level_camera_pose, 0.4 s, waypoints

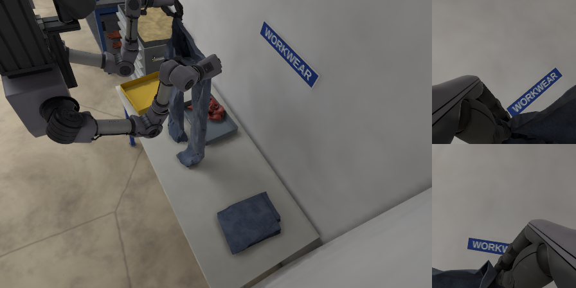R 98 737 925, 21 66 72, 78 -56 29, 0, tips 11 39 123, 20 48 125, 5 50 127, -11 47 122, -28 48 109. L -61 718 1211, 62 77 14, -76 63 -16, 0, tips 11 -41 123, 21 -49 125, 5 -51 127, -11 -47 122, -28 -48 109. Base. Camera 2415, 13 81 57, 99 -16 0
R525684481521566572578444529000t500500500i500500500m500500500r500500500l500500500 L485679553562577514424563484000t500500500i500500500m500500500r500500500l500500500 B500500500

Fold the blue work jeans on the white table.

R525669482522564573576441528000t508534482i498480490m500486492 L485663553564575516427566483000t509467482i498521489m500512493r499499500l500499501
